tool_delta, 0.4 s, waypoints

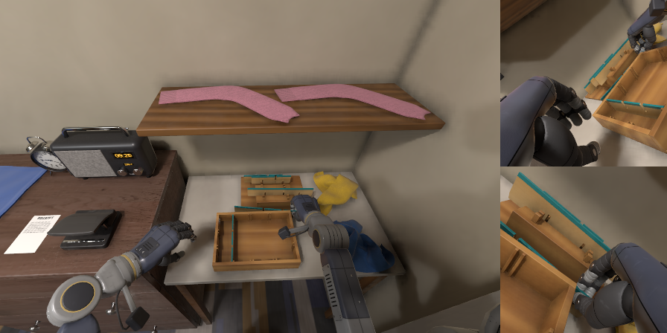R 158 634 415, -4 94 34, -10 -34 93, 0, tips 17 44 121, 20 57 125, 5 55 124, -13 51 121, -28 55 110. L -170 536 247, 27 88 39, -50 47 -72, 29, tips 15 -25 124, 21 -69 125, 4 -69 125, -12 -70 122, -28 -72 109. Base. Head -3 44. Camera 1473, 0 70 71, 100 0 0

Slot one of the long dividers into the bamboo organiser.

R500503496500500499500t502530482i500476488m500490495r501497499l500500500 L500500500500500500501t500500500i500500500m500500500r500500500l500500500 B500500500
